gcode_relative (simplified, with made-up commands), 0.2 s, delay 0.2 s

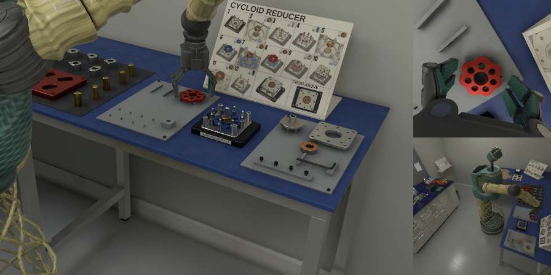R 746 -29 26, 0 0 -100, 79 -61 0, 97. Base. Camera -329 -1062 722, 64 58 -50, 69 -72 5

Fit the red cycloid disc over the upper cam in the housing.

G91 G1 X0.3 Y-0.3 Z-0.3 A0.0 B0.0 C0.0 S56.7
